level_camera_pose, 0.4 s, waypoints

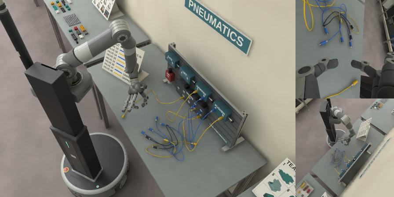R -85 1411 1111, 19 71 -68, -71 -38 -59, 34, tips 0 -30 157, 30 122 159, 0 27 160, -30 123 159. Base. Camera 1515, -2 76 64, 100 2 0
R479853528519571432429462441034t500500500i500500500m500500500r500500500 B500500500

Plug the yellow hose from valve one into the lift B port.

R468851527491568427406469484034i500503497r500502498
